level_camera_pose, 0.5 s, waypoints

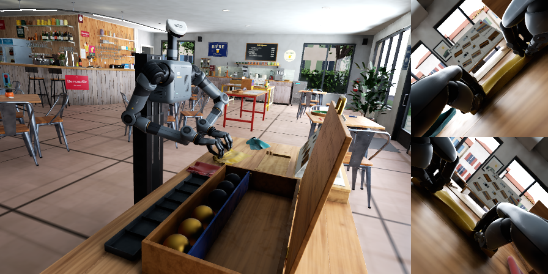R 101 472 1364, 49 84 -21, 83 -53 -17, 0, tips 18 46 120, 25 60 125, 6 57 125, -13 52 121. L 159 470 1509, 49 85 -21, -70 52 49, 0, tips 16 -50 119, 24 -55 124, 6 -54 124, -13 -50 121. Base. Camera 495, 1 26 97, 100 -6 0
R525618591549584479583447483000t500500500i500500500m500500500r500500500 L540618627549585479430552549000t500500500i500500500m500500500r500500500 B500500500

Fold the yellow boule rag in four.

R528610590537592485590461480000t504525486i498477490m500489494 L543608626536592485423538552000t505479488i498519491m500509496
